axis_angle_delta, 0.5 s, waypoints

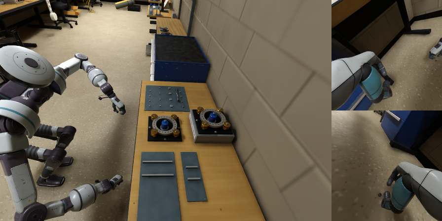R 608 -167 61, 0 1 -100, 58 81 1, 10, tips 24 37 133, 26 80 136, 9 54 93. L 604 294 504, 0 0 -100, -91 42 0, 9, tips 24 -37 133, 27 -79 135, 8 -54 93. Base. Camera 879 -822 1554, 10 74 -66, 99 -6 8

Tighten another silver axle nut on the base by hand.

right position: 0.0 0.0 -1.2; rotation: -0.53 0.77 -0.35 0.5; thumb: 0.0 0.0 0.0; index: 0.0 0.0 0.0; middle: 0.0 0.0 0.0
left position: 0.0 0.0 0.1; rotation: 0.20 0.95 -0.24 0.1; gripper: 0.9; thumb: 0.0 0.1 0.0; index: 0.0 -0.1 0.0; middle: 0.0 0.0 0.0
base: 0.1 0.0 0.0
